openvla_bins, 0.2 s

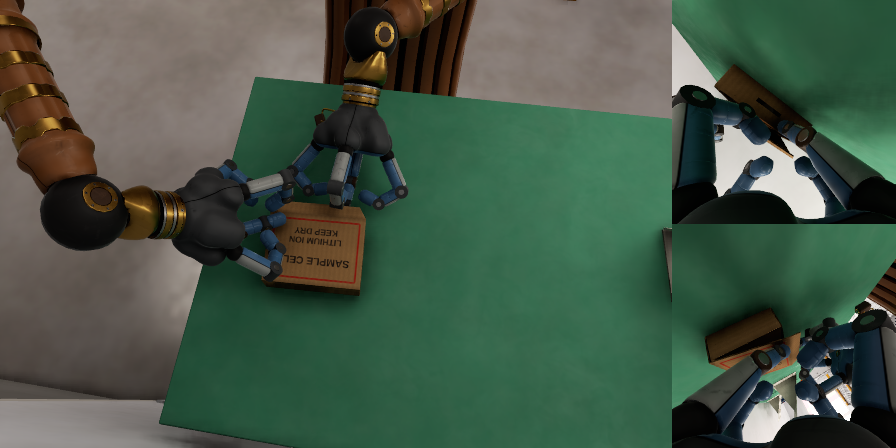R -93 -9 688, 62 1 78, 66 -55 -51, 15, tips 0 0 179, 34 0 133, 0 35 132, -34 0 132. L 9 -15 730, -16 96 23, 20 -20 96, 14, tips 0 0 179, 35 0 132, 0 -34 132, -34 0 132. Base. Camera 708, -3 -38 -93

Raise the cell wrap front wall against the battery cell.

128 128 135 128 128 128 21 128 128 128 128 128 128 128 128 128 128 128 128 128 128 129 128 128 128 16 128 128 128 128 128 128 128 128 128 128 128 128 128 128 128
